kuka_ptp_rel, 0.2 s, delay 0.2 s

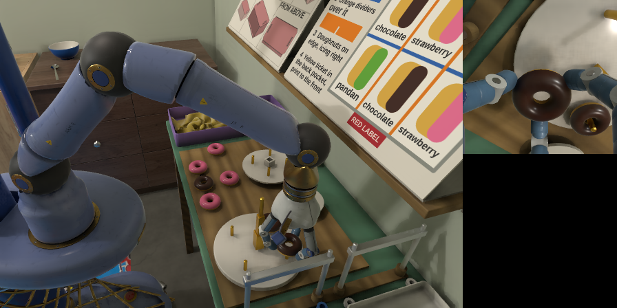R joints 9 37 6 81 -4 63 -130, 593 -45 74, 0 0 -100, -60 80 0, 49, tips 0 -32 146, 29 16 146, -28 16 146. Torso joints 417. Base. Camera 515 -483 619, -8 80 -59, 99 10 0

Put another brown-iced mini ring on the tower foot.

PTP_REL {A1 -0.37, A2 0.42, A3 -0.23, A4 0.59, A5 -0.49, A6 -0.99, A7 0.44}
GRIP(33.8)
